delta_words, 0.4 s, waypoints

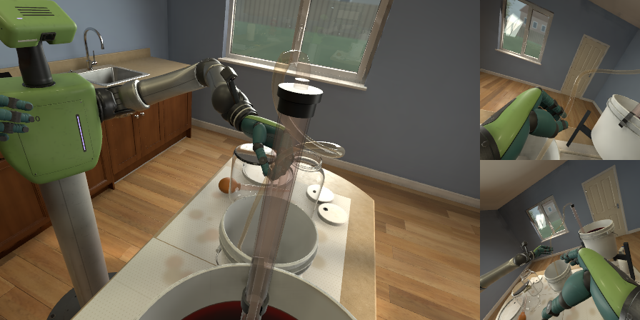R -348 182 407, 60 40 69, 79 -19 -58, 96, tips 15 -12 123, 21 106 124, 4 106 125, -13 107 122, -28 104 102. L 93 270 432, 1 49 -87, -98 17 8, 3, tips 15 -36 126, 20 -54 127, 4 -53 127, -12 -47 122, -28 -48 110. Camera 689, 6 51 86, 99 -11 0

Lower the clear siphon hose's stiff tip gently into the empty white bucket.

R right 0 L left 40 down 70 near 10 tipaway 5 cw 2 tipright 7 close 3t504461482i499523490m501511494r501505498l500500500
